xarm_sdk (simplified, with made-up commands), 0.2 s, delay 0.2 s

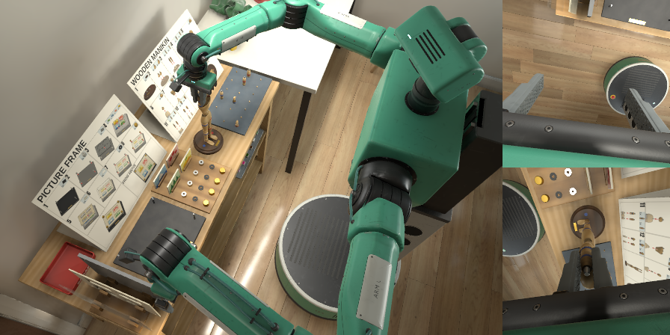R 656 8 283, 0 0 -100, 100 -5 0, 15. L 436 564 366, 0 0 -100, 0 -100 0, 110. Base. Camera 245 717 1252, 15 -48 -86, -93 -36 4
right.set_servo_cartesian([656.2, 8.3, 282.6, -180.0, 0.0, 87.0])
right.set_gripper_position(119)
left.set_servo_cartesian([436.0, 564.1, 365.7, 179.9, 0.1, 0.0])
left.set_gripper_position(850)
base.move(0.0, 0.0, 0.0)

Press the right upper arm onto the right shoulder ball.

right.set_servo_cartesian([656.6, 7.3, 282.6, -180.0, 0.0, 87.0])
right.set_gripper_position(235)
left.set_servo_cartesian([436.4, 564.0, 365.4, 179.9, 0.1, 0.0])
base.move(-0.1, 0.2, 0.0)
